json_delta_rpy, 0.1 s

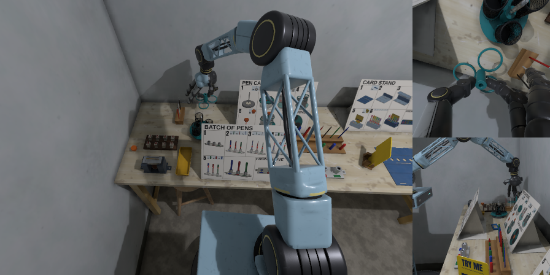R 857 274 166, 12 4 -99, -31 95 0, 17, tips 0 -22 175, 30 101 174, 0 18 177, -30 100 174. Camera 14 209 897, 59 4 -81, 7 -100 0

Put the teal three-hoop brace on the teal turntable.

{"arm": {"position": {"x": -14.7, "y": 1.3, "z": 16.4}, "rotation": {"roll": -0.1, "pitch": 0.0, "yaw": -3.7}, "grip": 0.02}}
